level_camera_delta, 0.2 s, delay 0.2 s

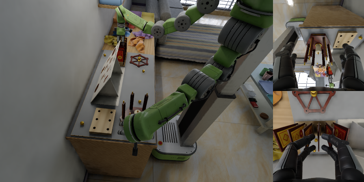R -77 666 1145, 0 100 0, -6 0 -100, 16, tips 19 -16 147, 18 16 147, -18 16 146, -18 -16 146. L 49 609 315, 4 91 42, -99 0 11, 126, tips 18 74 147, 18 -74 147, -18 -74 147, -18 74 147. Base. Camera 1645, 6 74 67, 100 -8 0

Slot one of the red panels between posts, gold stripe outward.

R502515501500500500501t500500500i500500500m500500501r500500501 L500500500t500500500i500500500m500500500r500500500 B500500500
